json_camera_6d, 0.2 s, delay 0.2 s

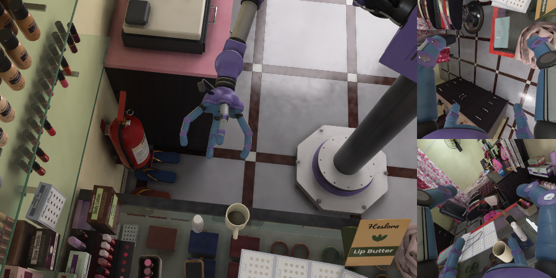R 18 22 1273, -18 95 -27, -15 25 96, 156, tips 0 -87 179, 89 0 179, 0 88 179, -88 0 179. L 846 266 1068, -16 83 54, -71 -48 52, 195, tips 0 110 179, 110 0 179, 0 -110 179, -110 0 179. Camera 1555, 2 -38 -92
{"right": {"position": [0.018, 0.022, 1.273], "rotation": [-0.973, -0.209, -0.099, -0.150, 0.247, 0.957], "gripper": 0.156, "thumb": [0.000, -0.087, 0.179], "index": [0.089, 0.000, 0.179], "middle": [0.000, 0.088, 0.179], "ring": [-0.088, 0.000, 0.179]}, "left": {"position": [0.846, 0.266, 1.068], "rotation": [-0.686, 0.301, -0.663, -0.710, -0.475, 0.519], "gripper": 0.195, "thumb": [0.000, 0.110, 0.179], "index": [0.110, 0.000, 0.179], "middle": [0.000, -0.110, 0.179], "ring": [-0.110, 0.000, 0.179]}}

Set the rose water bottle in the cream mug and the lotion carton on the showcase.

{"right": {"position": [0.029, 0.043, 1.306], "rotation": [-0.924, -0.347, 0.160, 0.041, 0.326, 0.944], "gripper": 0.137, "thumb": [0.000, -0.076, 0.180], "index": [0.072, 0.000, 0.180], "middle": [0.000, 0.072, 0.180], "ring": [-0.072, 0.000, 0.180]}, "left": {"position": [0.846, 0.266, 1.068], "rotation": [-0.686, 0.301, -0.663, -0.710, -0.475, 0.519], "gripper": 0.195, "thumb": [0.000, 0.110, 0.179], "index": [0.110, 0.000, 0.179], "middle": [0.000, -0.110, 0.179], "ring": [-0.110, 0.000, 0.179]}}
